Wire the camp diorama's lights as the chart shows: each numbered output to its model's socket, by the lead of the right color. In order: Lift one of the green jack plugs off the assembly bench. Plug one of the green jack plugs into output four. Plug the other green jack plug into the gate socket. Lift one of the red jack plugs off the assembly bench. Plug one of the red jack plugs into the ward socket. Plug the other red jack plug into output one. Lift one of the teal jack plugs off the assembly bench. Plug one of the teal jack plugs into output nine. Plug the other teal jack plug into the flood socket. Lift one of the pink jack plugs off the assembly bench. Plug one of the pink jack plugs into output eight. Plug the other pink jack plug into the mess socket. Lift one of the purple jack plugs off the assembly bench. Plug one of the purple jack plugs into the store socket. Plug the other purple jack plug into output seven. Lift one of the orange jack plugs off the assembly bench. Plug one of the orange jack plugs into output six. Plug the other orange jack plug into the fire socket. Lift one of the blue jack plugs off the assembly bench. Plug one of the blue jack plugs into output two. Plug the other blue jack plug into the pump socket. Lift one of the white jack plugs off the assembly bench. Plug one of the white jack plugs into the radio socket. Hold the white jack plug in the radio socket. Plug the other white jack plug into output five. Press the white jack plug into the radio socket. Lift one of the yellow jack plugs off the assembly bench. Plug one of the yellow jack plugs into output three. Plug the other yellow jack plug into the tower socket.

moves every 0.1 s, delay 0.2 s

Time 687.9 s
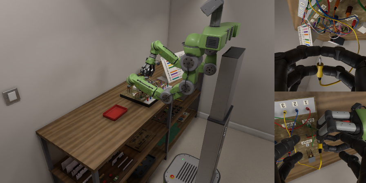C528 R523661636469593481439465429070t518457646i518543647m482544646r482457646e606637623 L517677636539543582409531527000t518506630i518495630m482488628r482511629e558664545

R501500501
hold
hold
hold
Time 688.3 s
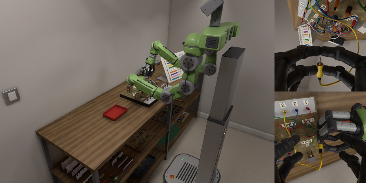C528 R522661637469593481439465429070t518457646i518543647m482544646r482457646e606637623 L517677636539543582409532527000t518506630i518495630m482488628r482511629e558664545

R497502502502500500500t500506500i500495500m500494500r500506500
R491504504t500511500i500489500m500488500r500511500
R489504506502500500500t500512500i500488500m500488500r500512500
R488505506t500512500i500488500m500488500r500512500
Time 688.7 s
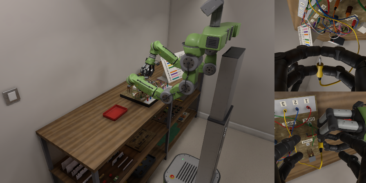C528 R521662638469594483439467429065t518460646i518541647m482541646r482460646e606637623 L517677636539543582409532527000t518506630i518495630m482488628r482511629e558664545

R488506507t500512500i500488500m500488500r500512500
R488505507501500501500t500507500i500492499m500492500r500507500
R490505507t500504499i500493498m500494499r500506499
R492504506t500502500i500498500m500499500r500501500
